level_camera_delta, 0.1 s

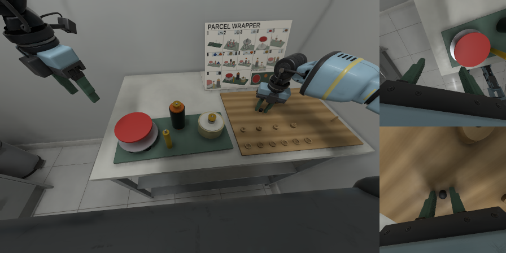R 340 438 416, 0 100 0, 93 0 -36, 30. L -304 236 285, 0 100 0, 92 0 -40, 76. Base. Head -5 54. Camera 459, 0 81 58, 100 0 0

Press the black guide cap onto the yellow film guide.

R500500500500500500500 B500500500
